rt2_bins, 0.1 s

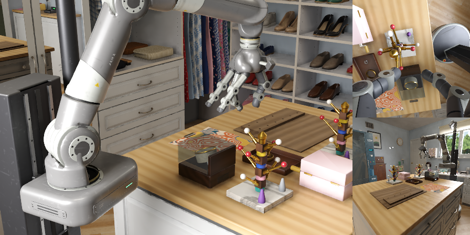R 361 478 346, 0 0 -100, -50 -86 0, 41, tips 0 -33 176, 30 124 157, 0 32 178, -30 125 157. Base. Camera 870 -889 823, -46 82 -34, 88 48 -2

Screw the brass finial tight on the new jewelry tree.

1 128 128 128 128 128 128 185 128 128 128 128 128 128 128 128 128 128 128 128 128 128 128
